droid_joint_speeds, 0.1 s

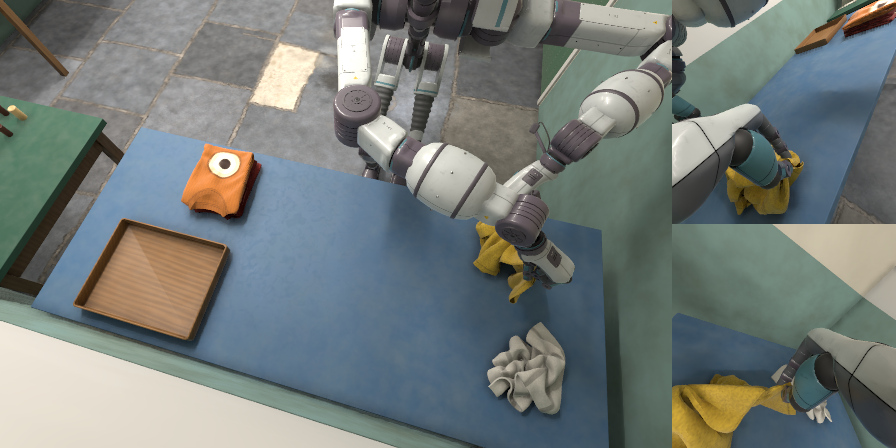R joints 124 -10 -89 59 90 -51 2, 777 433 187, 2 7 -100, 39 92 7, 0, tips 13 51 151, 25 62 154, 9 55 79. L joints 109 95 -83 132 83 -44 6, 547 361 121, 5 -4 -100, -83 55 -6, 0, tips 23 -48 152, 28 -67 154, 9 -56 79. Torso joints 349. Base. Camera 1121 14 1053, -38 -12 -92, -25 97 -2

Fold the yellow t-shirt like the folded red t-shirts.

[0.06, 0.19, -0.02, 0.06, 0.19, 0.05, -0.12, 1.00, 0.000, 0.000, 0.000, 0.000, 0.000, 0.000, 0.000, 0.000, 0.000, 0.06, -0.02, 0.09, -0.07, 0.25, -0.06, -0.20, 1.00, 0.000, 0.000, 0.000, 0.000, 0.000, 0.000, 0.000, 0.000, 0.000, 0.025, 0.000, 0.000, 0.00]
